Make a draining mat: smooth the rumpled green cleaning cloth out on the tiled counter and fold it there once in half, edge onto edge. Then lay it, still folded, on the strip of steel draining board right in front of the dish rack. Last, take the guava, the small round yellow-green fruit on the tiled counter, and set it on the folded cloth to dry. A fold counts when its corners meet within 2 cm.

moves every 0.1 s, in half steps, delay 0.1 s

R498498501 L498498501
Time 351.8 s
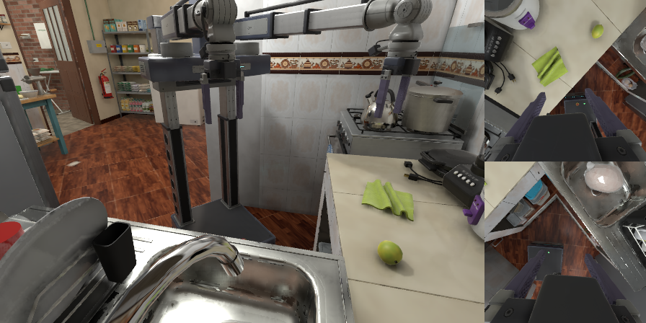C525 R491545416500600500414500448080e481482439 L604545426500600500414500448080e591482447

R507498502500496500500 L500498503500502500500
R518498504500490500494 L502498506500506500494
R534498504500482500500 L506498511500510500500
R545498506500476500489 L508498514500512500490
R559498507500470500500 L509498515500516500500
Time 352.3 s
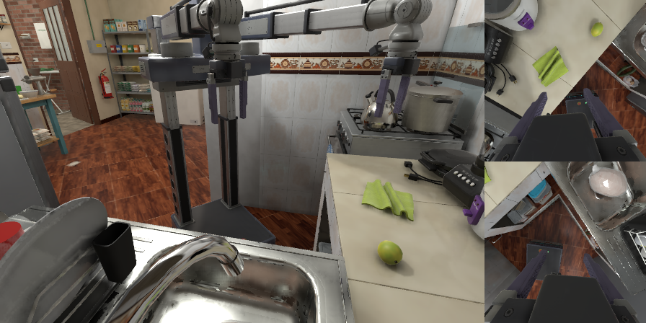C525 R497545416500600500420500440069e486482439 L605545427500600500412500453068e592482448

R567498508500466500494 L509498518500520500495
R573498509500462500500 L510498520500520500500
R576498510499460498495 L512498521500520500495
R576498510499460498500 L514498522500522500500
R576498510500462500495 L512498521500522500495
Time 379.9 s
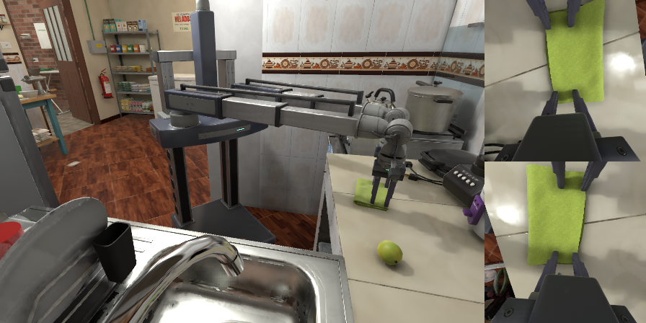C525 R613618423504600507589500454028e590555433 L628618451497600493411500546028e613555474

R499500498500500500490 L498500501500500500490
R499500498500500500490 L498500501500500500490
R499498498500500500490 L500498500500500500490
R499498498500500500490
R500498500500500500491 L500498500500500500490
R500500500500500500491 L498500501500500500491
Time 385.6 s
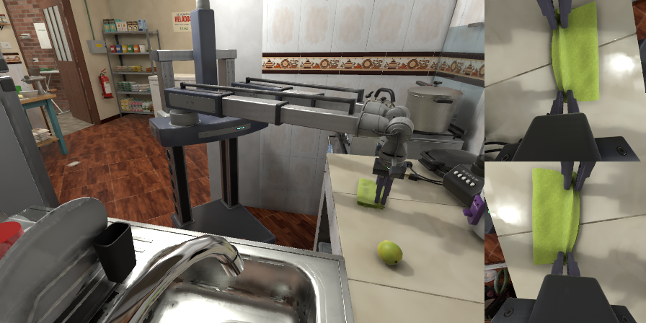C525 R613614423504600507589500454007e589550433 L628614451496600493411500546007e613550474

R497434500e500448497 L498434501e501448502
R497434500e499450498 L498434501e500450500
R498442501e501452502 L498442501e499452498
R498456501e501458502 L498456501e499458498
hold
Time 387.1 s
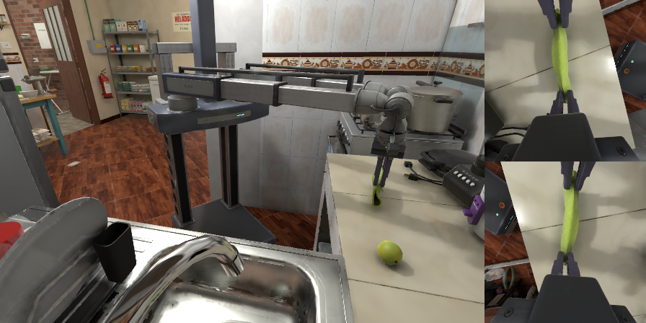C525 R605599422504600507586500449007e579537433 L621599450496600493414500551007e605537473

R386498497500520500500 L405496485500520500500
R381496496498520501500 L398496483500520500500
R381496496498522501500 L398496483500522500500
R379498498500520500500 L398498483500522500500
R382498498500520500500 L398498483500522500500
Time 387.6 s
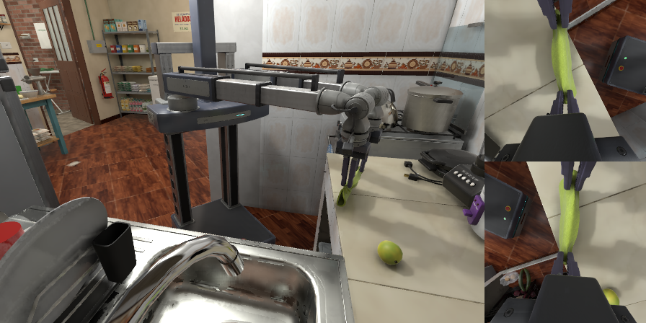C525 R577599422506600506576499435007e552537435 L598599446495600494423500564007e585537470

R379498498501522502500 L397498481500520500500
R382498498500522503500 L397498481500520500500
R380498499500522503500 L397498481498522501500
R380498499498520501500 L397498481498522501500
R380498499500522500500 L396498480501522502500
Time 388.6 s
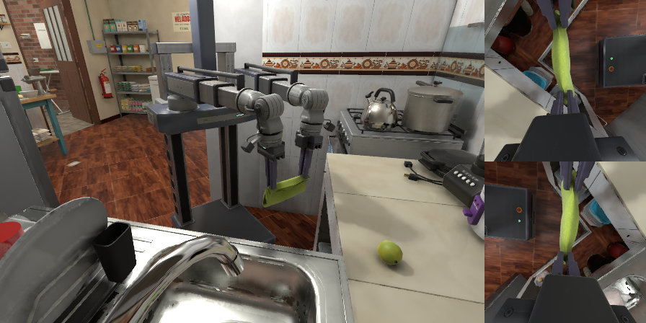C525 R519599421507600504549500413007e499537440 L547599437493600496451500587007e542537462

R383498500500522500500 L393498479500522500500
R383498500501522502500 L392498478500522503500
R382498501501522502500 L392498478500522503500
R380498502500522503500 L389498478500522500500
R382498501498522501500 L389498478500522500500
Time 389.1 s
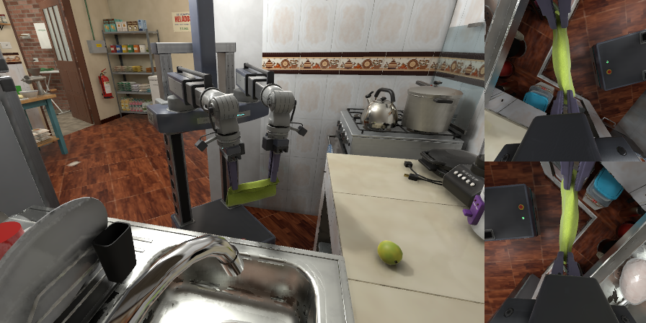C525 R490599421508600503532501405007e473537442 L521599431492600497468500595007e520537457

R383498502498522501500 L389498478500522500500
R382498501500522500500 L389498478498522501500
R383498502501522502500 L387498479498522501500
R383498502500522503500 L386498477500522503500
R383498502500524503500 L385498476501522502500
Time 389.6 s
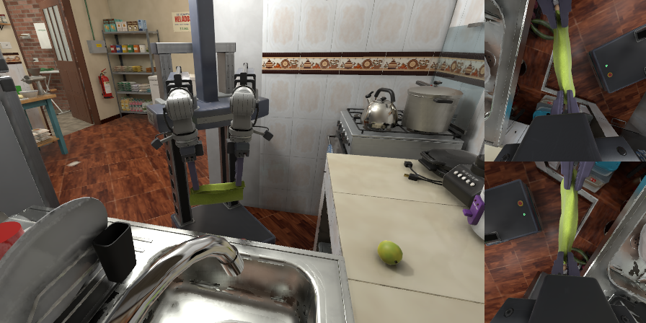C525 R461599421508600502514500401006e450537445 L493599425493600498485500599007e497537451

R383498502498524501500 L386498477500522500500
R384498501498522501500 L386498477500524500500
R384498501498522501500 L386498477498524501500
R386498500501522502500 L385498476498522501500
R387498502501522502500 L386498477500522500500
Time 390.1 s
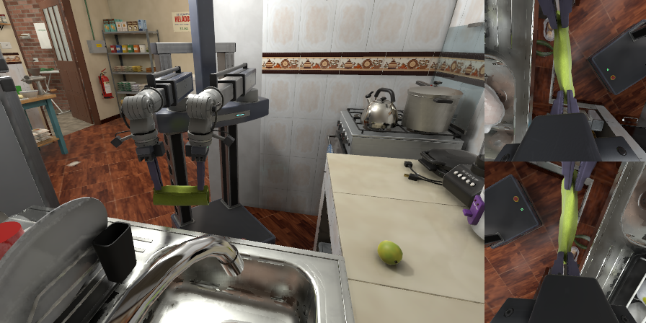C525 R433599421508600499495500400006e427537447 L465599419492600500505500600006e473537443

R390498502500522503500 L389498478501522502500
R398498503500520503500 L396498480501520502500
R413498502500518503500 L408498483498518501500
R433498502501514502500 L430498488498514501500
R451496502500510500500 L450498491500510500500
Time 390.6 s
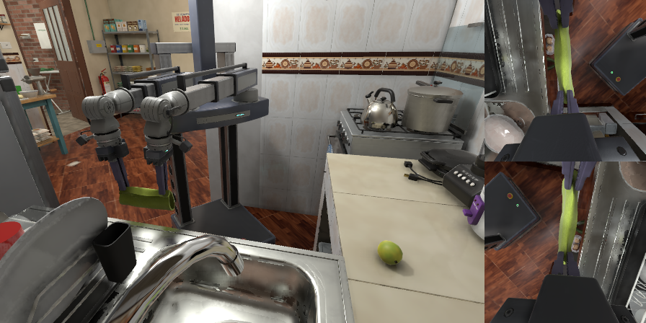C525 R408599421508600498479500402006e409537447 L439599414493600501521500598006e452537437

R473496501 L474498495501506502500
L490498497
R500498500500502503500
hold
hold
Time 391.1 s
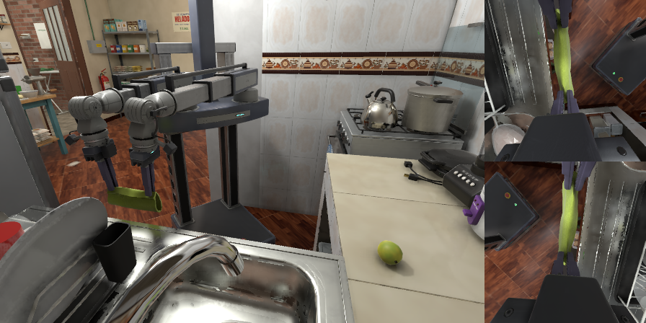C525 R403599421508600498476500403006e406537447 L434599413492600502524500597006e449537435

R501496502500500500500
R501502502 L503502500
R501516502e497518500 L501516502e498518501
R501534502e497536500 L501534502e498536501
R501548502e499548498 L501548502e498548501
R501550502e499550498 L503550500e498550501
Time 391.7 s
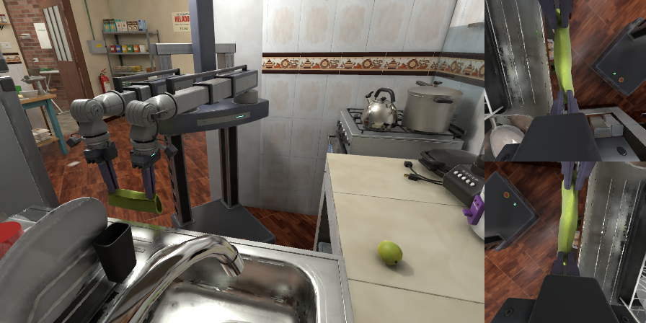C525 R403604421508600498475500403006e406543447 L434604413492600502524500597006e449543435

R501540502e499544498 L503542500e498544501
R502524499e499526498 L503524500e498526501
R500506500500500500500
hold
R501496502
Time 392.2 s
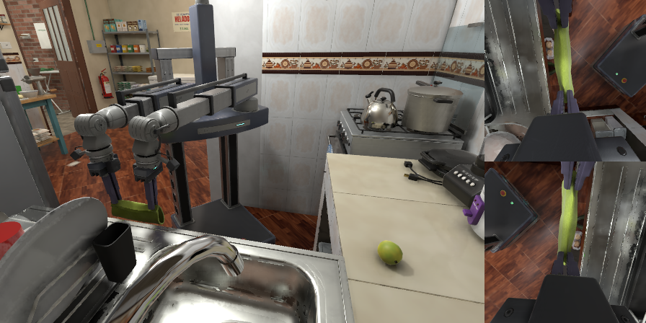C525 R403611421508600498476500403006e406549447 L434611413492600502524500597006e449549435

hold
hold
hold
R498498491498500501500 L497498490497500500500
R492498481496500501500 L493498478
R487498464494500502500 L487498464493502501500
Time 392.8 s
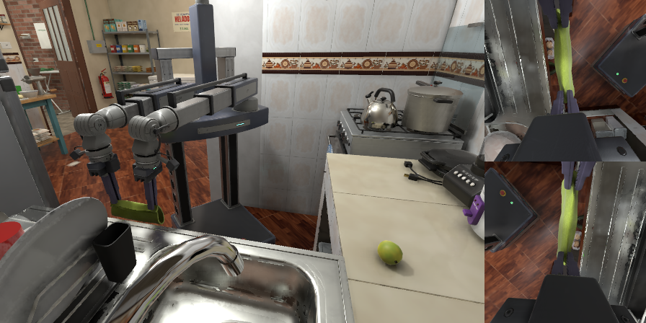C525 R402611420507600497476499403006e405549445 L433611411492600501524501597006e448549434

R483498455494500502500 L484498457493502501500
R480496445492500503500 L481496446491500502500
R477496437491502502500 L477496437490500503500
R476496433490502503500 L476496433490500503500
R477494434490500503500 L477496434490500503500
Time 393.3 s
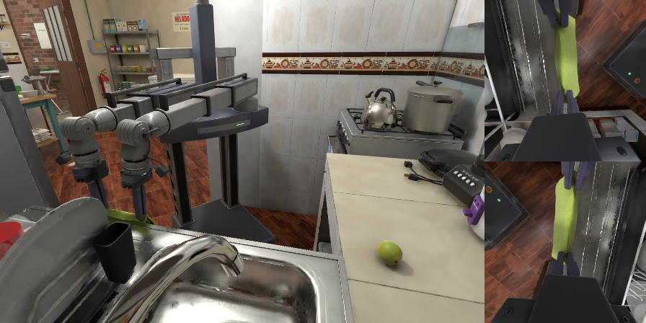C525 R397611406506599491475493403006e401549436 L428611398491599494524508597006e444549425

R479494440490500503500 L479494438490500503500
R479494448491500502500 L481494446491500502500
R484494459493500501500 L487496460494500502500
R489496470494500502529 L489496470494500502529
R495496484 L496496482
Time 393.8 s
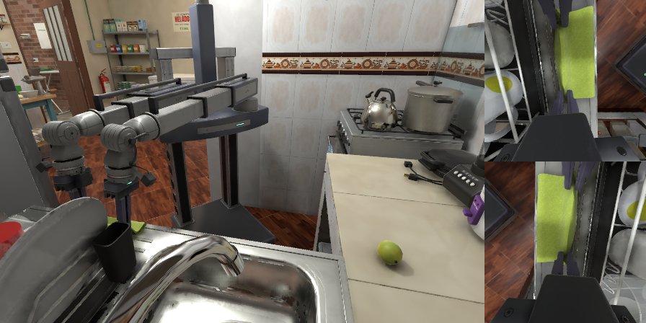C525 R392611394505599484476486404006e398549428 L424611386489599488524514596006e440549416

hold
hold
hold
hold
hold
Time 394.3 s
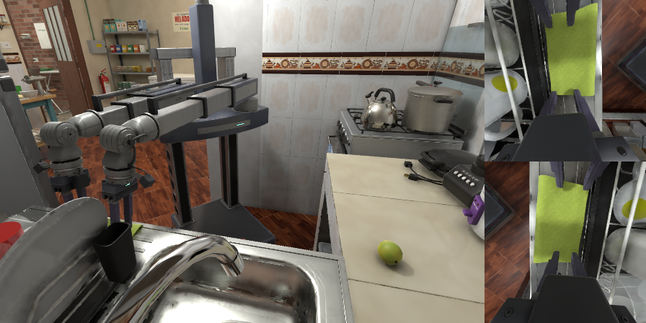C525 R392611393504599484476485404029e398549427 L424611385489599487524515596035e440549416

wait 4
L501496502
R504496502 L504496502
hold
hold
R503496500
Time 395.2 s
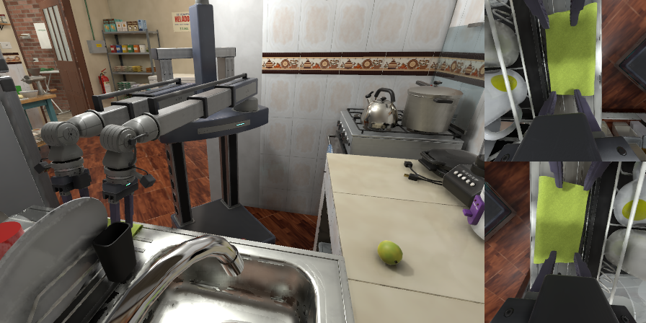C525 R393611393504599484476485404035e398549427 L424611385489599487524515596035e441549416

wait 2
R501490502 L501492502
R501478502e497482500 L501478502e499482498
R501464502e497468500 L501464502e499468498
R501458502e499462498 L501458502e499462498
R501464502e499468498 L501466502e499468498
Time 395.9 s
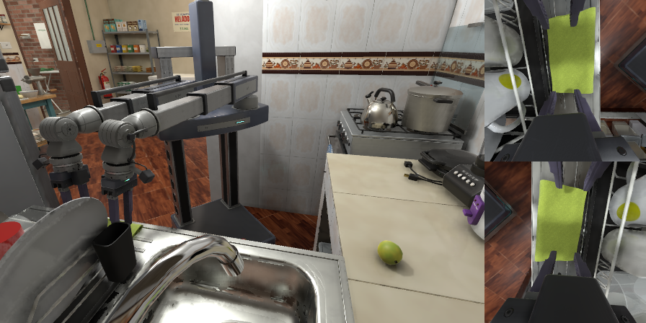C525 R393607393504599484476485404035e398546427 L424607385489599487524515596035e441546416

hold
hold
hold
R518496501 L516498508500498500500
R540496502500502497503 L533496517498496501500
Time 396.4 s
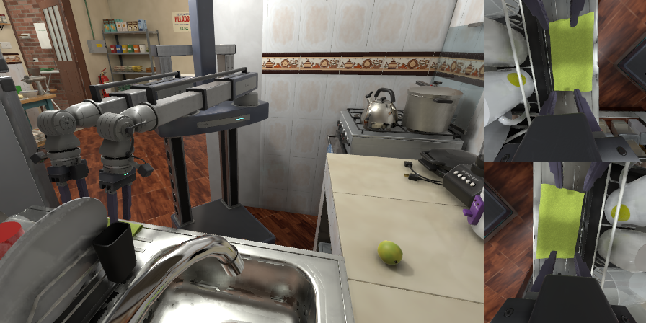C525 R393604393504599484476485404035e398542427 L424604385489599487524515596035e441542416

R565496502500506497500 L555496528497494500500
R581496503500508497505 L567496537496492501500
R601496503500508497500 L580496544494492499500
R611496502502508496507 L589496550494490499500
R618496502502508496500 L596496552494488499500
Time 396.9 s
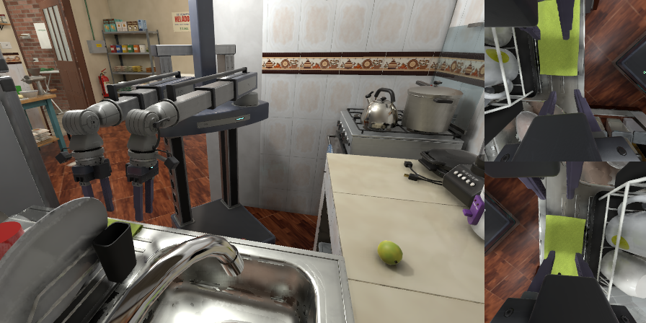C525 R414604393506599484470487406043e415542428 L441603394490598483518518597035e456542428

R620496501502510496503 L596496552494488499500
R621496500501510494500 L596496552494488499500
R620496498501510494500 L592496550494488499500
R619496496501510494500 L591496548496488498500
R620498495501510494505 L592496550496488498500
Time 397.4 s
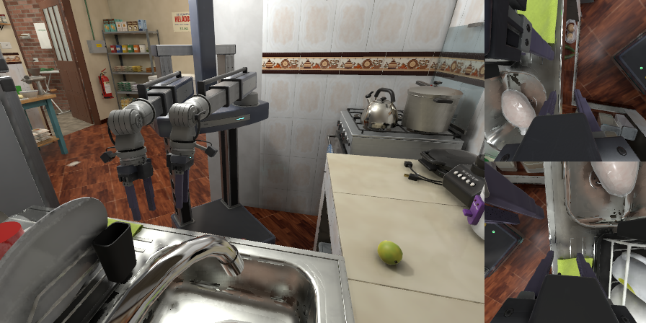C525 R443603393508599485461489408046e438542428 L464603406492597478508523597035e475542444

R619496494501508494500 L591496548494490499500
R619496494501508494503 L592496550494488499500
R621496492501510494500 L589496550494488499500
R619496491501510494500 L588496548496488498500
R617496490499510496500 L587496547496488498500
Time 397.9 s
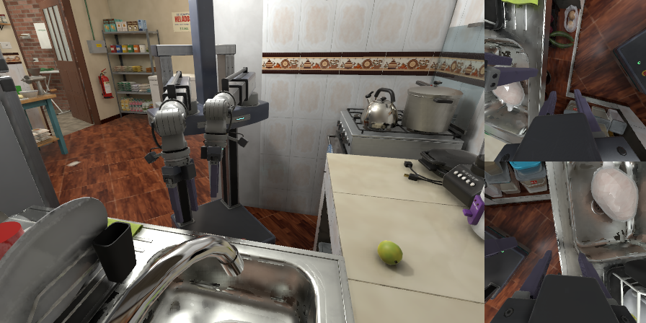C525 R472603391510598485454491412054e460542425 L485602418495596473498527596035e492542459

R617496488499510496505 L587494547496488498500
R617496488501510494500 L585496548495488496500
R619496486501510494500 L585494548495488496500
R617496485501510494500 L583494545496488498500
R617496485501508494505 L583494545494488499500
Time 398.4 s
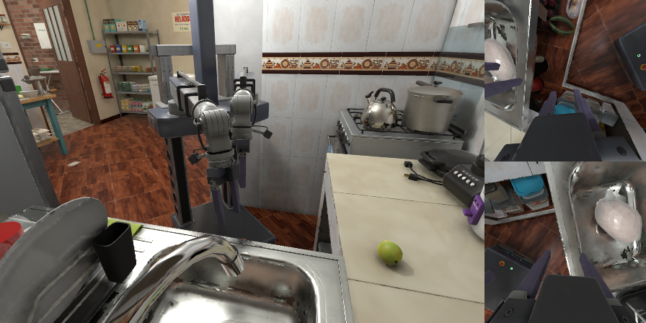C525 R497603388512598484447493416059e478542422 L504601428499595470490530595035e504542470

R616496483501508494500 L582494543493488498500
R618498482498510494503 L581496546495488496500
R618496479498510494500 L580496544495488496500
R617496478499510496500 L579494543496488498500
R614496477501510494500 L578494541496488498500
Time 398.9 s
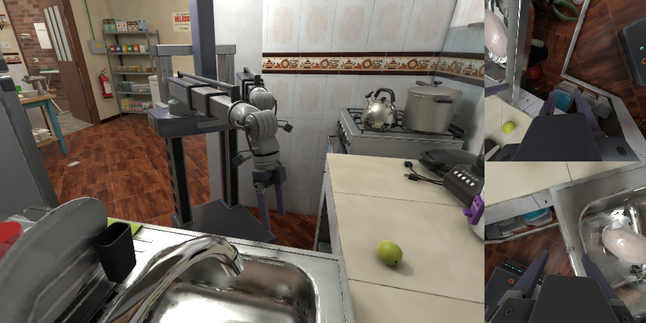C525 R529603382515597482439495421067e507542415 L526600439504594465480535592035e520542486

R614496477501510494505 L576494542496488495500
R616496476499510493500 L576494542496488495500
R614494474499510496503 L573494542495488496500
R615494472499510496500 L575494541495488496500
R615496472499510496500 L572494540495488496500
